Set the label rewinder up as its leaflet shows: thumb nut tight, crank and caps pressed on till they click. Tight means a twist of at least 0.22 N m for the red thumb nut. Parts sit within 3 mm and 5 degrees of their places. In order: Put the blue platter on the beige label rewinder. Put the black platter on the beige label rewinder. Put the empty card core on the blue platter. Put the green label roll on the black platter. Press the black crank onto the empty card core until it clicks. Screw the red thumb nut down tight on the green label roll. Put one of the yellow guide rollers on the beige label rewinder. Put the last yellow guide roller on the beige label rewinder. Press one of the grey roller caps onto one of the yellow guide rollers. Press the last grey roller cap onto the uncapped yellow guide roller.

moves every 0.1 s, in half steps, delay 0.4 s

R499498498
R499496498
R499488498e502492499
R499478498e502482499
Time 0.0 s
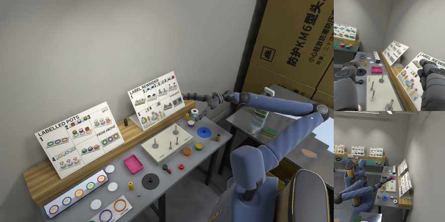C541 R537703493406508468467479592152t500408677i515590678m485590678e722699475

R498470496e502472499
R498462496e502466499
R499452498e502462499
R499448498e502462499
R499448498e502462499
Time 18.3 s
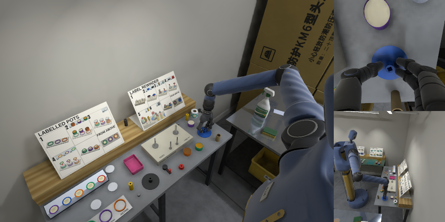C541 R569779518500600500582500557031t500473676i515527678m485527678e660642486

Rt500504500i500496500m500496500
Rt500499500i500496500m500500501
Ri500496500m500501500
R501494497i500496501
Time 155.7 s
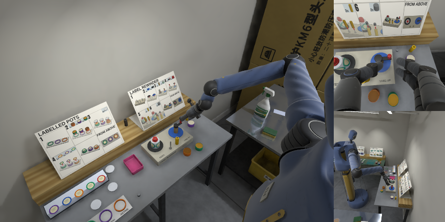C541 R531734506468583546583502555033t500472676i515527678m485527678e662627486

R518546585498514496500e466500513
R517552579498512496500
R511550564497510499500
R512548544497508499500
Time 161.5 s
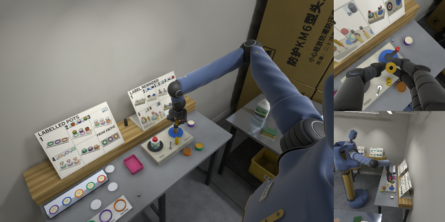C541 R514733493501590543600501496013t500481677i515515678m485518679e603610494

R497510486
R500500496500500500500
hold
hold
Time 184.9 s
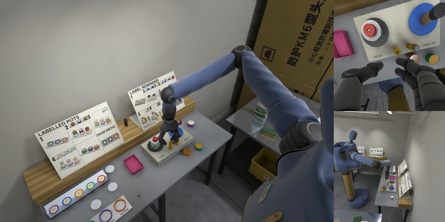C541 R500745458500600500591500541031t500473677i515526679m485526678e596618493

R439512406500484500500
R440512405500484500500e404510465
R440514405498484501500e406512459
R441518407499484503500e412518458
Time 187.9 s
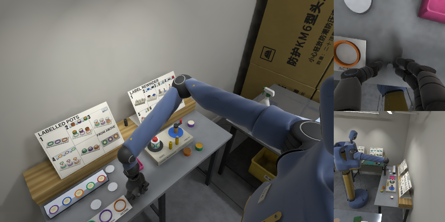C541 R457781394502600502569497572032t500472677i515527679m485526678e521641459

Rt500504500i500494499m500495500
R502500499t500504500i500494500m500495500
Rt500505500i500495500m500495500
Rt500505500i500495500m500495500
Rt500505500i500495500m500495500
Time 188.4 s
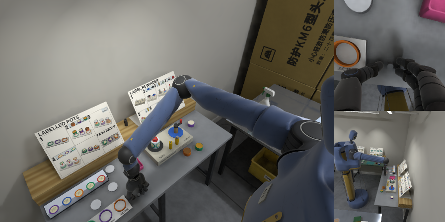C541 R457781394502600502569498573030t500473676i515526678m485526678e521641459

Rt500505500i500495500m500495500
R502500499t500505500i500495500m500495500
Rt500506500i500495500m500495500
Rt500506500i500495500m500494500
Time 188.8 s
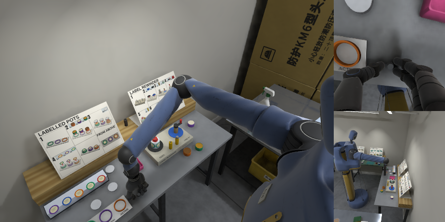C541 R457781394501600502569498573020t500477677i515519678m485519678e521641460

Rt500506500i500495500m500494500
Rt500503499i500499499m500498499
Rt500505497i500498498m500497498
R504496500t500508496i500496498m500496497
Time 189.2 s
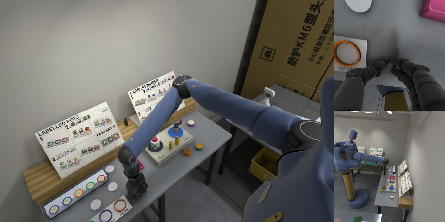C541 R457781394501600502569498572010t500481677i515513678m485513678e521641460

R502484499
R502462499t500506498m500495498
R504440503t500503499i500498499m500496499
R510418510
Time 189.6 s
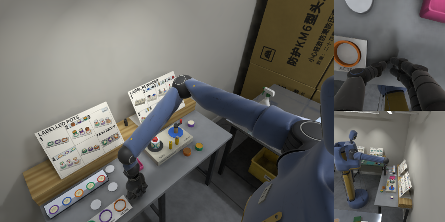C541 R457781394501600502569498572007t500482677i515511678m485512679e521641460

R518406525t500504499
R534420547499502498500i500497499m500495498
R548438569t500505498
R555458582500502500500t500506498i500496499m500494498e580466553
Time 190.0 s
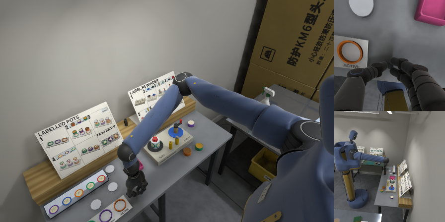C541 R457774395502600502569497572005t500484676i515510678m485512678e522637461

R559468586e586472552
R559476586501502497500e587482549
R563482589e590488545
R561480590e593482543
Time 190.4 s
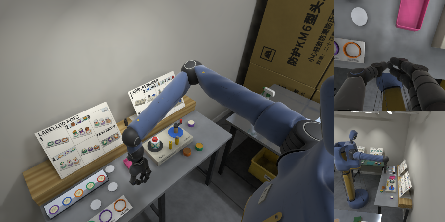C541 R464757405501600502570498572005t500484677i515511678m485512678e534626470

R563482589500502500500
R560480588
R563486589502502499500
R562484587e589492523
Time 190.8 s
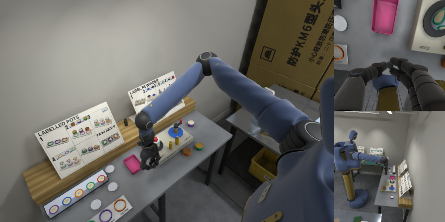C541 R477752424502600502570497571005t500484677i515510678m485511678e553620481

R561486585501502497500e587492519
R558486584e589498518
R557490581502502499500e582502513
R545498564e561502508
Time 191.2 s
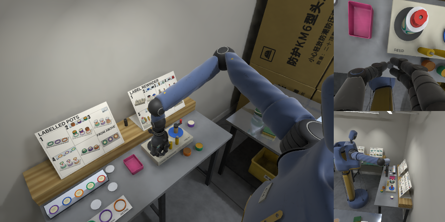C541 R490748444501600502571498570005t500484677i515510678m485511678e575618489

R532504544
R514500522
R505500504
hold
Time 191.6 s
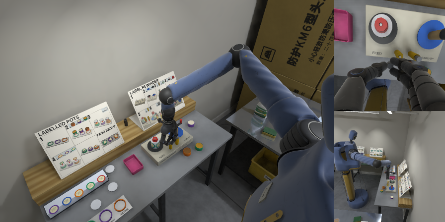C541 R503746463502600502572498569005t500484677i515510678m485511678e595616493

hold
hold
hold
hold
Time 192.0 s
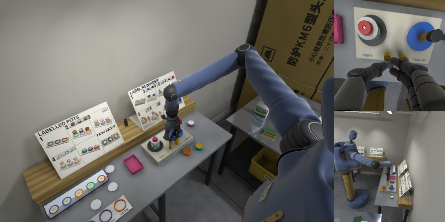C541 R507747470502600502572497569004t500484677i515510678m485511678e601617494

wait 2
R490502494511500503500
R482508492519500506500
R486512491514500504500
R495514496
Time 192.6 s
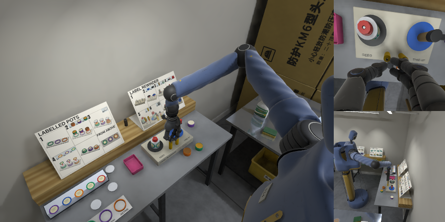C541 R507747470502600502572497569004t500484677i515510678m485511678e601617494

R501516497
R501514497
R501508497
hold
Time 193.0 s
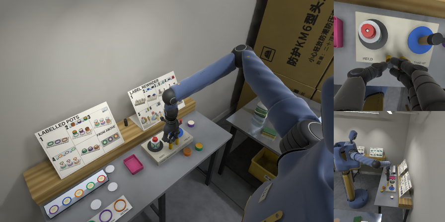C541 R505749469500599510572493569004t500484677i515510678m485511678e596618493

hold
Rt500511495i500492496m500492496
Rt500518492i500486494m500486494
R503502496t500522489i500484492m500483492
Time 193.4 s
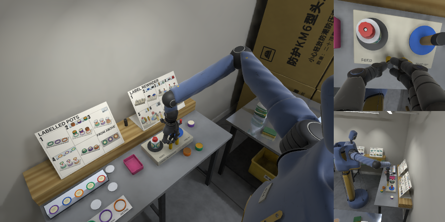C541 R504752469500599511572493569004t500484677i515510678m485511678e596619493

R503506496
R503510496i500484493
R503514496t500521490
R503512496
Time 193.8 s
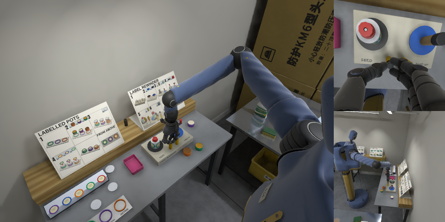C541 R504753469500599511572493569003t500485676i515510677m485510678e596619493

hold
R503504496
R504498498
R504498498
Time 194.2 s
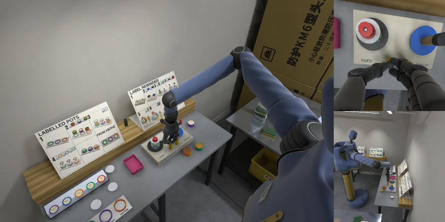C541 R504753469499599511572493569000t500486675i515508677m485509677e595620493

hold
R503498496
hold
Rt500519491i500487494m500486494
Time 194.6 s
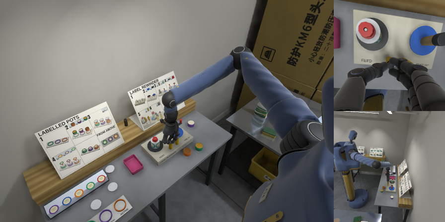C541 R504753469500599511572493569000t500486675i515508677m485509677e595620493

R503498496t500514494i500491496m500490496
R503496496t500511496i500493497m500492497
R503492496t500508497i500495498m500494498
R503490496t500507497i500496498m500495498
R503488496t500506497i500497499m500496498
R503484496t500505498
R503482496i500498500m500497499
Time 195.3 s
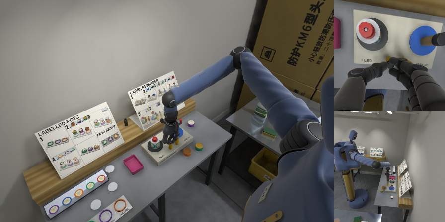C541 R504753469499599511572493569001t500485676i515509677m485510677e596620493

R503488496t500502500
R501494497
hold
Ri500499500
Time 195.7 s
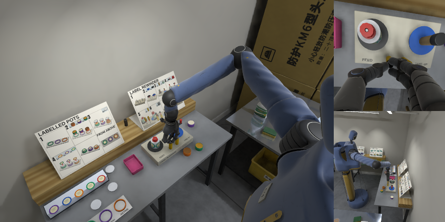C541 R504751469499599511572493569000t500488675i515507676m485507676e596619493

R501496497
R503492496i500501500
R503476494t500492502i500510502m500509502e502488499
R506458490501500502500t500476502i500524502m500525502
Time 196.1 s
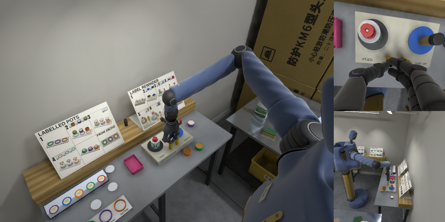C541 R505750469499599511572493569000t500489675i515507677m485507677e597619493

R510442485506500508500t500468501i500528501m500536501
R516438483513500516500t500473500i500529500
R517438482518498520500i500519499m500517499
R517446484521498523500
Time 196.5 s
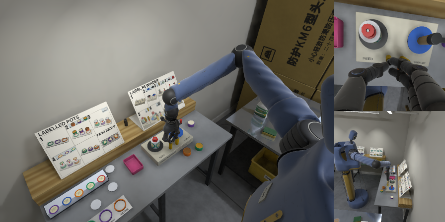C541 R505747469499599511572493569005t500484676i515512678m485512678e597617493

R512450484522500524500
R512454484519500524500m500501500e552500500
R514452484520498525500e558500499
R514450484520498525500
